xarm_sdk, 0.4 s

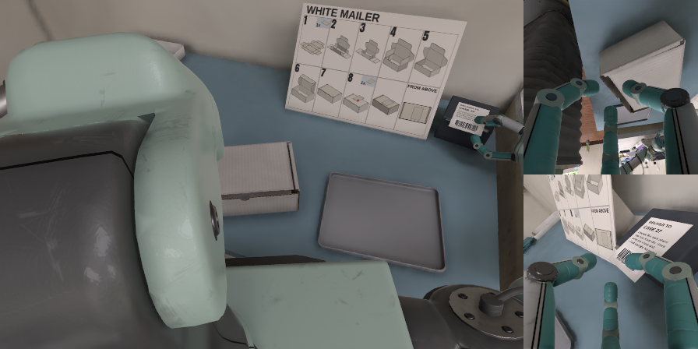R 562 -557 970, 83 49 -27, 5 -54 -84, 38, tips 0 -27 146, 24 14 146, -23 13 146. L 447 180 1031, -2 -39 -92, 100 8 -6, 32, tips 0 24 147, 21 -12 147, -20 -12 146. Base. Camera -13 -47 1511, 65 3 -76, -3 -100 -6
right.set_servo_cartesian([562.1, -557.3, 970.2, -107.6, -28.1, -51.1])
right.set_gripper_position(230)
right.move_thumb(0.0, -27.4, 146.4)
right.move_index(24.0, 13.9, 145.9)
right.move_middle(-23.0, 13.2, 146.3)
left.set_servo_cartesian([446.6, 180.5, 1030.7, -176.3, 23.0, 96.0])
left.set_gripper_position(190)
left.move_thumb(0.0, 24.2, 146.7)
left.move_index(20.7, -12.0, 146.9)
left.move_middle(-20.4, -11.9, 146.4)
base.move(0.0, 0.0, 0.0)

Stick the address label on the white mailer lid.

right.set_servo_cartesian([578.6, -540.8, 948.1, -114.8, -31.5, -57.4])
right.set_gripper_position(155)
right.move_thumb(0.0, -25.7, 146.9)
right.move_index(22.4, 12.4, 147.0)
right.move_middle(-22.5, 12.8, 146.6)
left.set_servo_cartesian([445.7, 180.9, 1030.9, -176.2, 23.0, 96.0])
left.set_gripper_position(194)
left.move_index(21.2, -12.5, 146.5)
left.move_middle(-20.7, -12.4, 146.5)
